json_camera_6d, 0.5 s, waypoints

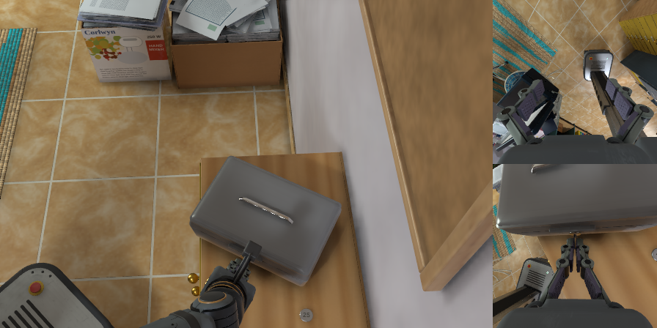R -13 196 1007, 14 -13 98, 86 51 -5, 2. L -647 -455 954, 1 53 85, 74 57 -36, 106. Camera 998, -1 -52 -85
{"right": {"position": [-0.013, 0.196, 1.007], "rotation": [0.490, -0.852, -0.184, 0.861, 0.506, -0.054], "gripper": 0.002}, "left": {"position": [-0.647, -0.455, 0.954], "rotation": [0.674, -0.630, 0.386, 0.738, 0.571, -0.358], "gripper": 0.106}}

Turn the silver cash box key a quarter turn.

{"right": {"position": [-0.021, 0.202, 1.002], "rotation": [0.346, -0.925, -0.158, 0.884, 0.378, -0.274], "gripper": 0.000}, "left": {"position": [-0.647, -0.455, 0.953], "rotation": [0.674, -0.631, 0.383, 0.738, 0.571, -0.358], "gripper": 0.106}}
